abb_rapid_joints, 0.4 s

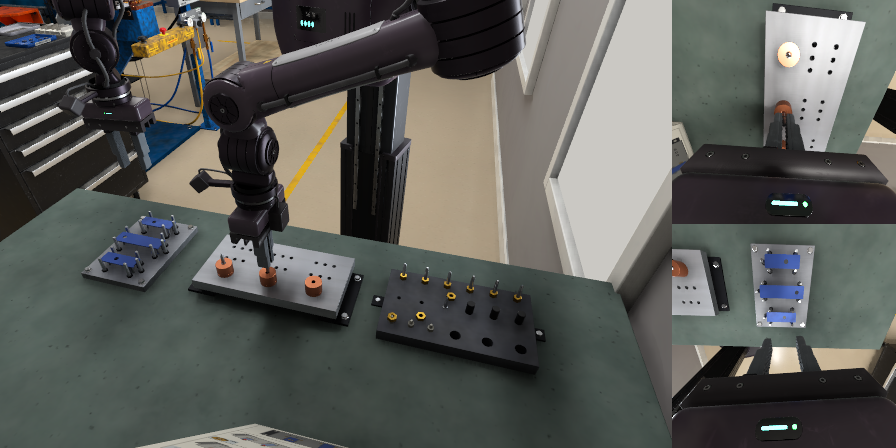R joints 120 62 -129 120 -73 6 124, 403 -284 183, 0 0 -100, 34 -94 0, 34. L joints 91 18 -111 97 -70 -2 93, 430 38 95, 0 0 -100, -97 -23 0, 5. Torso joints 834. Base. Camera 824 395 571, -69 -38 -61, -49 87 0
T_ROB_R: MoveAbsJ [119.7,62.1,-128.9,120.1,-72.8,5.5,124.4], vmax, fine, tool0;
T_ROB_R: g_MoveTo 34.3;
T_ROB_L: MoveAbsJ [90.5,17.6,-110.6,97.2,-69.8,-2.2,92.6], vmax, fine, tool0;
T_ROB_L: g_MoveTo 4.6;
Set_torso [833.8];
Set_base [0.0,0.0,0.0];

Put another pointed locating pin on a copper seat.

T_ROB_L: MoveAbsJ [90.4,17.7,-110.7,97.1,-69.6,-2.4,92.3], vmax, fine, tool0;
T_ROB_L: g_MoveTo 0.0;
Set_base [-0.1,0.1,0.0];
